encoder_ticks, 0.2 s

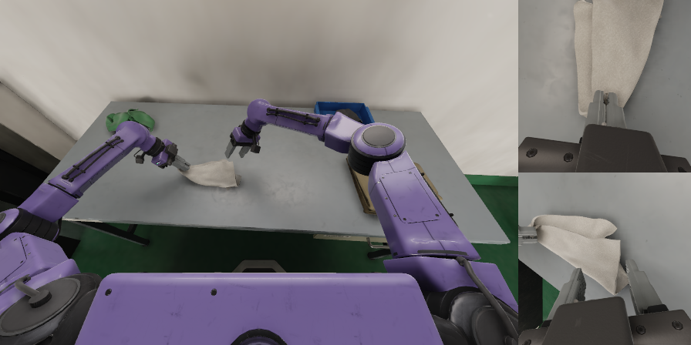R joints 92 5 72 60 -34 -68 35, 559 97 906, -10 49 -87, 40 -78 -49, 55. L joints 53 64 119 88 -52 -89 -45, 525 303 867, 2 -47 -88, -100 -4 0, 5. Torso joints 750. Base. Head 0 57. Camera 120 0 1452, 54 0 -84, 0 -100 0
3093,2110,2866,2730,1661,1275,2447,55,2655,2774,3405,3054,1451,1032,1535,5,750,0,0,2048,2048,2700

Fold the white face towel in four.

3053,2141,2877,2731,1694,1329,2468,50,2655,2773,3405,3054,1451,1031,1535,7,750,0,0,2048,2048,2700
